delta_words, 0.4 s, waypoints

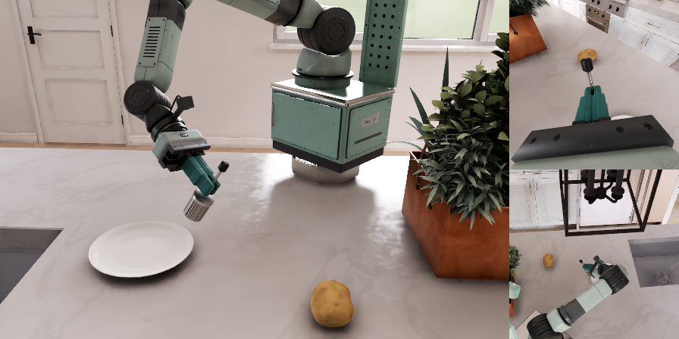R -81 353 731, 59 53 -61, -62 -19 -76, 4. Camera 504, 0 40 92, 100 -1 0

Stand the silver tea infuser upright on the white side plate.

R left 88 down 18 tipnear 8 cw 20 tipright 15 close 4
